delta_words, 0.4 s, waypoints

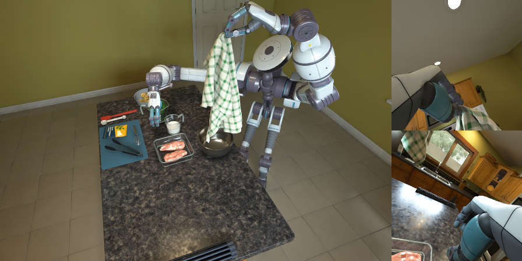R -249 882 1116, -1 94 -34, -2 -34 -94, 50, tips 21 23 153, 30 93 155, 5 94 154. L 107 310 899, -84 54 9, 55 83 11, 0, tips 18 -48 153, 31 -64 155, 6 -58 152. Camera 1156, -2 65 76, 100 3 0

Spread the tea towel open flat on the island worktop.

R right 0 open 1t500500500 L right 4 up 12 near 75 tipaway 1 ccw 7 tipleft 4t507464483i496528487m500506497
